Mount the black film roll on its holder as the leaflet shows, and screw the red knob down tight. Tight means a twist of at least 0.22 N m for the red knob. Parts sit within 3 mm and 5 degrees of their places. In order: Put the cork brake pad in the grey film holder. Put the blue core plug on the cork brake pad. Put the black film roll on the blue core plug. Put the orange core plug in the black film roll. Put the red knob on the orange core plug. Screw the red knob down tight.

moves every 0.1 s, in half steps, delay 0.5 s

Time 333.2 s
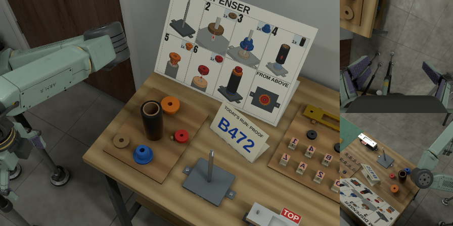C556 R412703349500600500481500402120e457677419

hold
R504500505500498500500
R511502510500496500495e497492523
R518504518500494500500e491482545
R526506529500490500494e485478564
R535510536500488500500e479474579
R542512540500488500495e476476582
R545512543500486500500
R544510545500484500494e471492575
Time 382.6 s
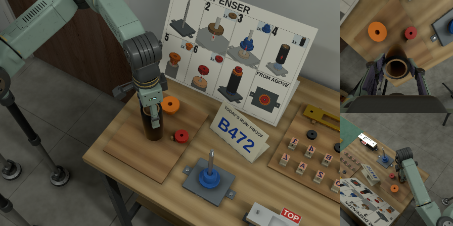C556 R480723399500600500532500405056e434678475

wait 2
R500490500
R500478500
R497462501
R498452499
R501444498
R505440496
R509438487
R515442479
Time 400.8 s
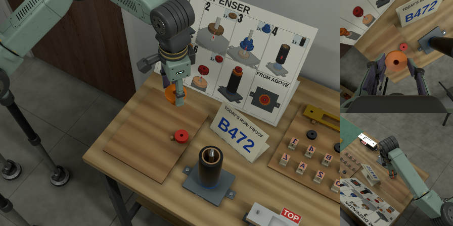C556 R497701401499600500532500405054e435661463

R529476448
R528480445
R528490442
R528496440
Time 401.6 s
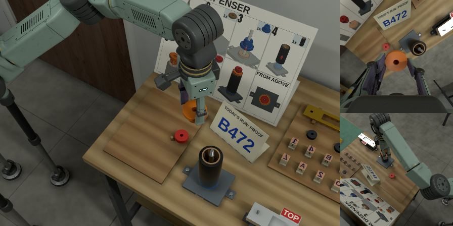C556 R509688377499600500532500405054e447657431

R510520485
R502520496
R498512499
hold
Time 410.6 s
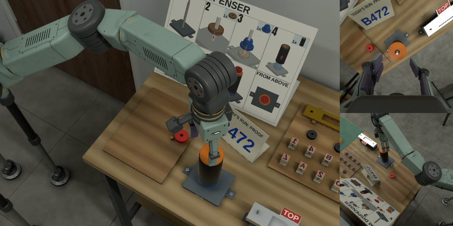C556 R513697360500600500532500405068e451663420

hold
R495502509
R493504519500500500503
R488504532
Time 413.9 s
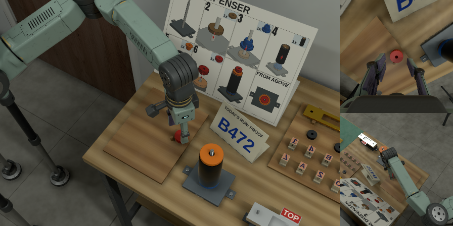C556 R499734394500600500532500405054e442677463

R500520500
R500518500
R499514502
R499510502
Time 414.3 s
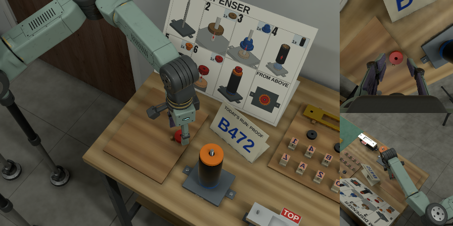C556 R500737393500600500532500405054e443678463

hold
hold
hold
R500500500500500500481
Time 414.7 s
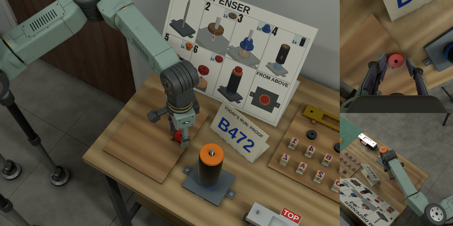C556 R500741393500600500532500405050e443680464

hold
hold
hold
hold
hold
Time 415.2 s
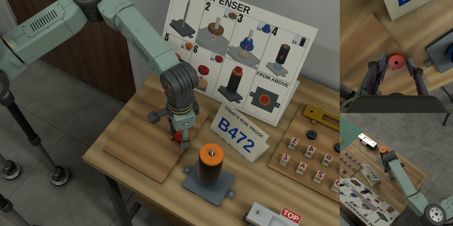C556 R500742394500600500532500405050e443680464

R500500500500500500492
hold
hold
hold
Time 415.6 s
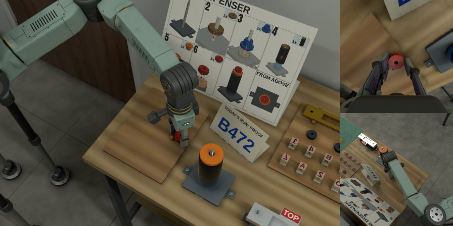C556 R500742394500600500532500405038e443680464

hold
hold
R500496500
R500492500
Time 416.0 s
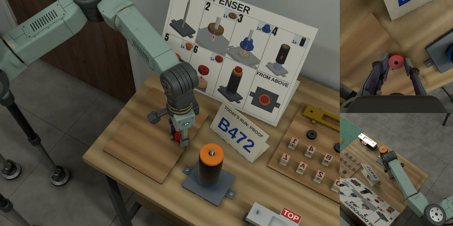C556 R500742394500600500532500405038e443680464

R500488500
R500486500
R502482501
R502478501500498500500
R500478500500490500500
R500478500500480500500
R500478500500472500500
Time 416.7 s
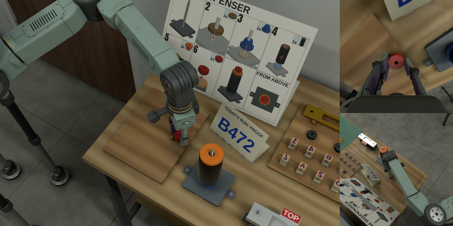C556 R500741394500600500532500405038e443680464

R501478498500464500500
R503478499500460500500
R503478499500462500500
R502476496500462500500
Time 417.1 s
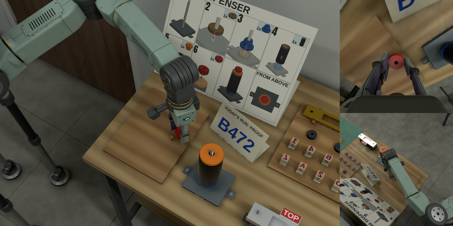C556 R500736394500600500536500407038e442677464

R502476496500462500500
R502478496500462500500
R499478497500462500500
R499478497500462500500
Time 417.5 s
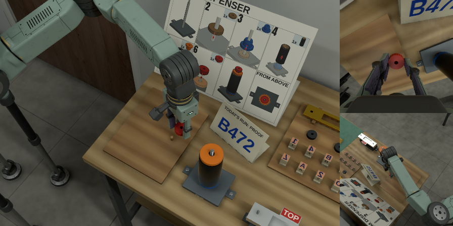C556 R500732394500600500558500419038e442674463

R502478496500462500500e505504498
R502478496500462500500
R502480496500462500500
R499478497500462500500
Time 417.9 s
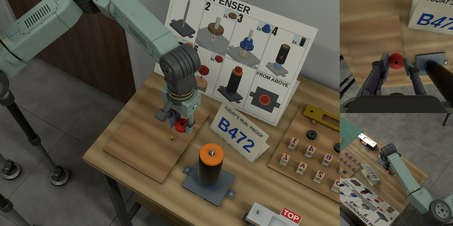C556 R500726393500600500579500439038e441670461

R499478497500462500500
R502478496500462500500
R504478497500462500500e504502493
R504476497500460500500e507514495
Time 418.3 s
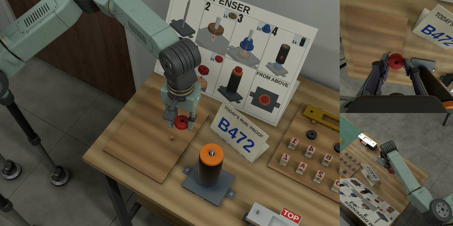C556 R500722392500600500594500465038e441668460

R502478496500462500500
R502478496500462500500
R499476497500462500500
R500478496500462500500
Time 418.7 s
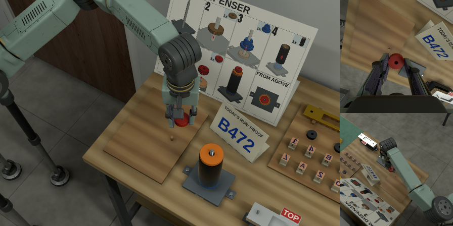C556 R501717391500600500600500493038e440664458

R502478496500462500500
R502478496500462500500e506502492
R502478496500462500500e510510494
R504482493500462500500
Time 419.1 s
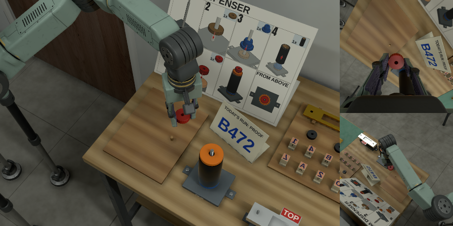C556 R501712391500600500597500523038e441664457

R505482491500462500500
R504484488500462500500
R506486488500462500500
R509486487500462500500e506494480
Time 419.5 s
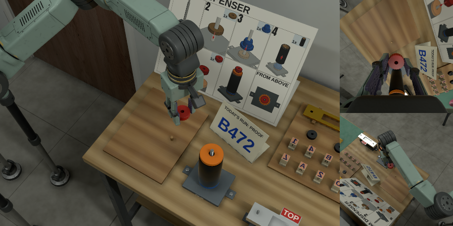C556 R501707390500600500586500550038e441662455

R510484485500462500500e514508482
R509486487500462500500
R509488487500462500500
R508486484501462498500
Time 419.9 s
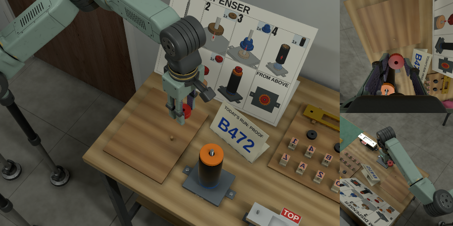C556 R502703388500600500568500573038e441660452

R508484484501460498500
R508484484500462500500
R508484484500462500500
R508486484500462500500
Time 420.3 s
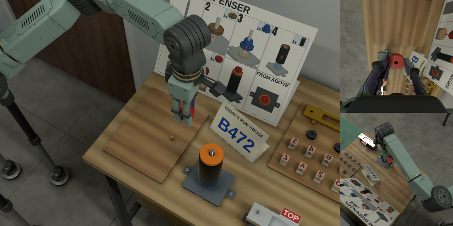C556 R504699385500600500543500590038e443660448

R508488484500462500500
R508492484500462500500
R509492482500462500500e510508480
R510494480498462499500e515518480
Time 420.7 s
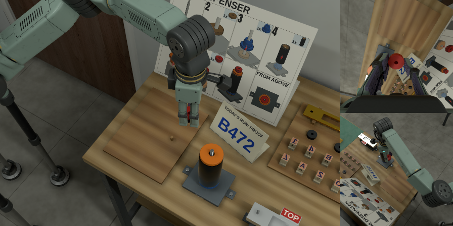C556 R506696382500600500515500599038e444657443

R512498481501462498500
R511498483501462498500
R510498480500460500500
R510500480500462500500
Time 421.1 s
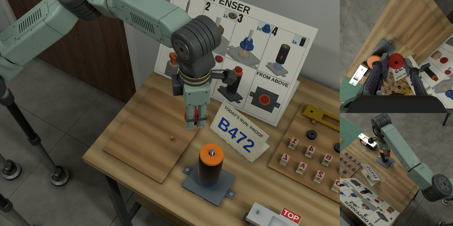C556 R508694378500600500485500599038e444655438

R511502479500462500500
R508500480500462500500
R508500480500462500500
R510500480499462497500
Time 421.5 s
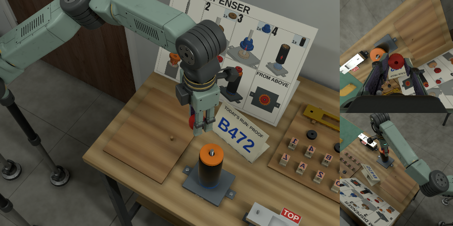C556 R510693374500600500457500590038e447657433

R512500481499462497500
R512498481500462500500
R510498480500462500500
R509502482500462500500
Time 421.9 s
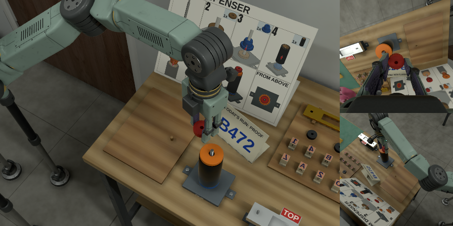C556 R512693369500600500433500574038e448657427

R508504484500462500500
R506506488500462500500
R505508489500462500500
R504510493500464500500
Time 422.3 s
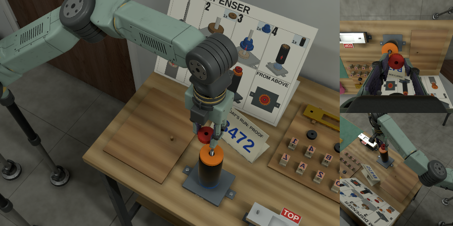C556 R515693365500600500414500551038e448657421

R502514496500470500500
R501514498500476500500
R500510500500482500500
R500504500
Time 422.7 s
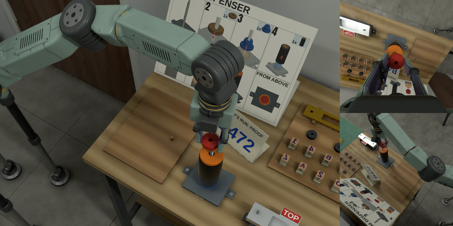C556 R517693362500600500403500524038e449658416

R500500500500498500500
hold
hold
R500500500500484500500
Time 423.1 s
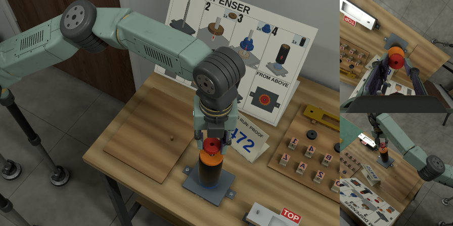C556 R517696361500600500400500500038e449658415

R500500500500468500500
R500500500500462500500
R500500500500462500500
R500500500500462500500
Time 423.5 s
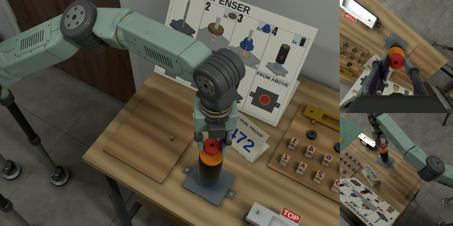C556 R517697361500600500400500496038e449658416

R501500498500466500500
R501500498500478500500
hold
hold
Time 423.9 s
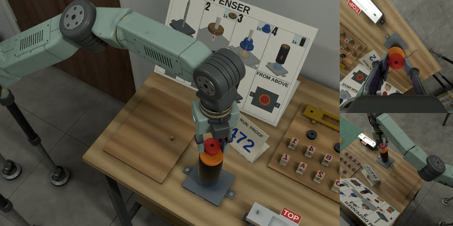C556 R517697361500600500404500473038e449658415

hold
hold
R501500503
R501502503
